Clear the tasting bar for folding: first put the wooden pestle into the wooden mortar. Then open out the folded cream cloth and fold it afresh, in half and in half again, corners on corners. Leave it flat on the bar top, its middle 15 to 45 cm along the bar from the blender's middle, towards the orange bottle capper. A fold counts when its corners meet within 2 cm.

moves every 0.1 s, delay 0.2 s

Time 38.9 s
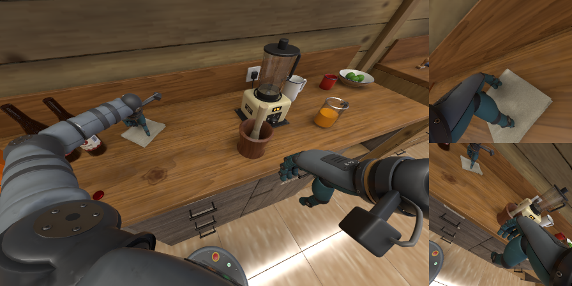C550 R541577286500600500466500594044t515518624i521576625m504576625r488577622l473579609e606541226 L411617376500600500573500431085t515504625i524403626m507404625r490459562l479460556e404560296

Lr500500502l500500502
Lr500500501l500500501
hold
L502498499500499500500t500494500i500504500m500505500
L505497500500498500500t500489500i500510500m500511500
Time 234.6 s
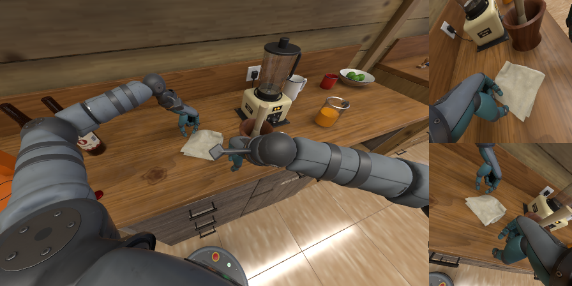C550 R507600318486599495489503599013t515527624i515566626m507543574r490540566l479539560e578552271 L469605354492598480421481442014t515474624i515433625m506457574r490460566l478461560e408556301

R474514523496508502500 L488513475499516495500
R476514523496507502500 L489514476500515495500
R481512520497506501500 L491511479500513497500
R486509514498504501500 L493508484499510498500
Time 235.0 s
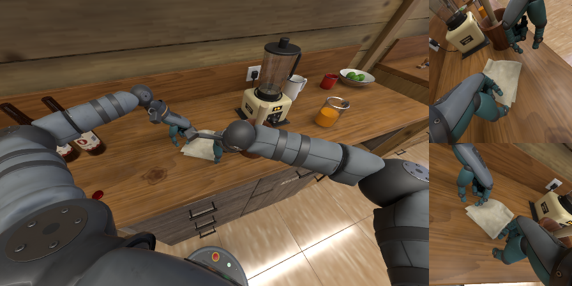C550 R495606329484598489500511599013t515527624i515566626m507543574r490540566l479539560e562555278 L464611343494598480408487463014t515474624i515433625m506457574r490460566l478461560e402555294

R493505506499502501500 L497504491
hold
R501499499 L501499498500500500500
hold
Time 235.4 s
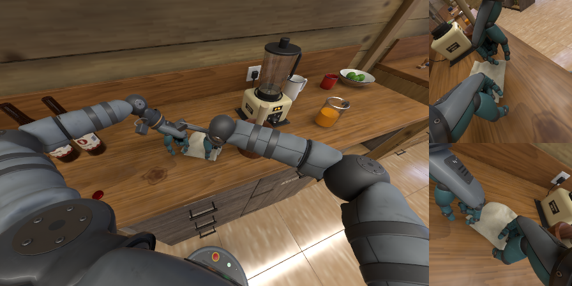C550 R490610334482597487505514599013t515527624i515566626m507543574r490540566l479539560e556557280 L461614338495598480404490474014t515474624i515433625m506457574r490460566l478461560e401554292

hold
R500503498 L500502499
R500507499 L501504499
R500509499 L502504499
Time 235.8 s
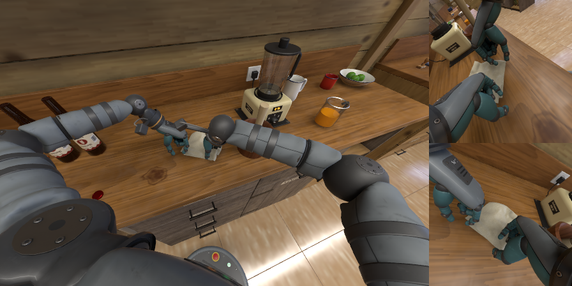C550 R490610334482598487505514599013t515527624i515566626m507543574r490540566l479539560e556557280 L461614338495598480404490474014t515474624i515433625m506457574r490460566l478461560e401554292

R501509499 L502504499
R501509498 L501504498
R501508498 L501504498
R500507499 L501504499
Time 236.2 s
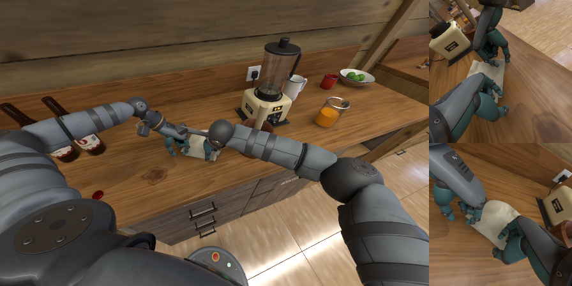C550 R490614334482598487505514599013t515527624i515566626m507543574r490540566l479539560e556559280 L461616338495598480404490474014t515474624i515433625m506457574r490460566l478461560e401555293

R500506499 L501503499
R500505499 L501503499
R501504498 L501503499
R503503497
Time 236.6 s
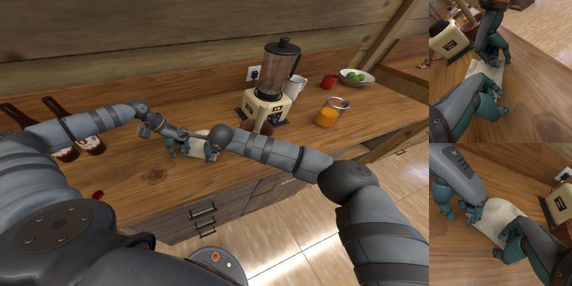C550 R490617334482598487505514599013t515527624i515566626m507543574r490540566l479539560e555561280 L462618338495598480404489474014t515474624i515433625m506457574r490460566l478461560e401555293

R505502496 L501501499
R506501496
R507500496 Li499499501
R508500495
